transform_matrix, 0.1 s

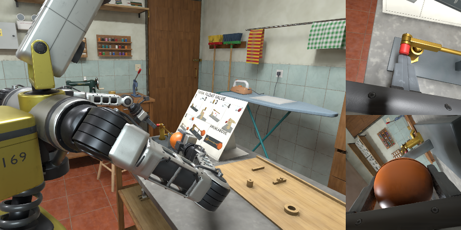R 588 -25 91, 53 85 0, -28 17 -94, 79. L 680 201 90, 60 -36 -72, -52 -86 0, 0. Base. Camera -220 -601 472, 77 58 -26, 60 -80 1
right matrix: 0.802 -0.281 0.527 0.588 -0.498 0.172 0.850 -0.025 -0.330 -0.944 -0.003 0.091; gripper: 0.079
left matrix: 0.612 -0.518 0.597 0.680 -0.374 -0.855 -0.359 0.201 0.697 -0.003 -0.717 0.090; gripper: 0.000
base: 0.000 0.000 0.000

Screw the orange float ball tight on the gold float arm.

right matrix: 0.803 -0.276 0.528 0.588 -0.499 0.174 0.849 -0.025 -0.327 -0.945 0.002 0.091; gripper: 0.076
